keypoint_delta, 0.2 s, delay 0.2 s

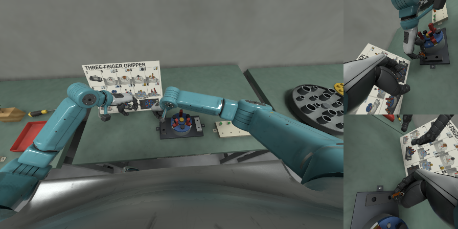R -57 566 331, 18 98 -8, -80 19 57, 8, tips 16 34 124, 24 55 125, 5 58 125. L -206 478 320, 0 100 0, -65 0 -76, 30, tips 15 -24 124, 24 -70 125, 6 -69 125. Base. Camera 651, 0 85 53, 100 0 0

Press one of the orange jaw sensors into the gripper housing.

R500508499494502504506499496t500512496i499496498m500491496 L500500500t500500500i500500500m500499500 B500500500
